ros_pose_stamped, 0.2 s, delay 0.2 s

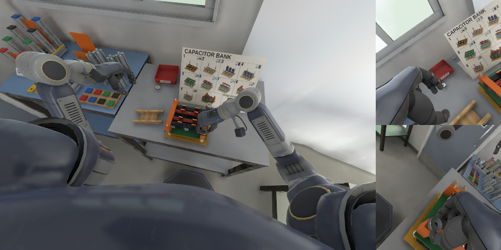R 339 -11 136, -5 1 -100, -17 99 2, 13, tips 14 27 124, 16 66 126, 6 45 63, -11 43 56, -22 42 51. L 402 322 280, 13 -17 -98, -98 10 -15, 40, tips 15 -19 124, 24 -74 126, 6 -74 126, -10 -40 66, -22 -39 59. Base. Head 12 63. Camera 95 14 660, 44 9 -89, 21 -98 0
right_pose: {position: {x: 0.3394, y: -0.0110, z: 0.1363}, orientation: {x: 0.084, y: -0.996, z: -0.006, w: 0.023}}
right_gripper: {position: 0.0130}
right_thumb: {thumb_x: 0.0137, thumb_y: 0.0274, thumb_z: 0.1242}
right_index: {index_x: 0.0156, index_y: 0.0658, index_z: 0.1257}
right_middle: {middle_x: 0.0065, middle_y: 0.0449, middle_z: 0.0630}
right_ring: {ring_x: -0.0106, ring_y: 0.0430, ring_z: 0.0555}
right_little: {little_x: -0.0222, little_y: 0.0419, little_z: 0.0506}
left_pose: {position: {x: 0.4022, y: 0.3221, z: 0.2800}, orientation: {x: 0.663, y: -0.741, z: 0.106, w: 0.007}}
left_gripper: {position: 0.0403}
left_thumb: {thumb_x: 0.0149, thumb_y: -0.0190, thumb_z: 0.1243}
left_index: {index_x: 0.0237, index_y: -0.0745, index_z: 0.1257}
left_middle: {middle_x: 0.0058, middle_y: -0.0741, middle_z: 0.1256}
left_ring: {ring_x: -0.0098, ring_y: -0.0399, ring_z: 0.0657}
left_little: {little_x: -0.0217, little_y: -0.0393, little_z: 0.0592}
base: {forward: 0.0000, left: 0.0000, turn_left: 0.000}
head: {pan: 0.208, tilt: 1.101}

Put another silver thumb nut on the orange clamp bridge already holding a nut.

right_pose: {position: {x: 0.3396, y: -0.0115, z: 0.1351}, orientation: {x: 0.084, y: -0.996, z: -0.006, w: 0.022}}
right_gripper: {position: 0.0168}
right_thumb: {thumb_x: 0.0139, thumb_y: 0.0241, thumb_z: 0.1242}
right_index: {index_x: 0.0153, index_y: 0.0690, index_z: 0.1258}
right_middle: {middle_x: 0.0065, middle_y: 0.0449, middle_z: 0.0629}
right_ring: {ring_x: -0.0108, ring_y: 0.0432, ring_z: 0.0553}
right_little: {little_x: -0.0217, little_y: 0.0419, little_z: 0.0505}
left_pose: {position: {x: 0.4022, y: 0.3219, z: 0.2801}, orientation: {x: 0.663, y: -0.741, z: 0.106, w: 0.006}}
left_thumb: {thumb_x: 0.0148, thumb_y: -0.0191, thumb_z: 0.1243}
left_index: {index_x: 0.0237, index_y: -0.0744, index_z: 0.1257}
left_middle: {middle_x: 0.0058, middle_y: -0.0740, middle_z: 0.1256}
left_ring: {ring_x: -0.0098, ring_y: -0.0398, ring_z: 0.0657}
left_little: {little_x: -0.0215, little_y: -0.0389, little_z: 0.0584}
head: {pan: 0.206, tilt: 1.100}
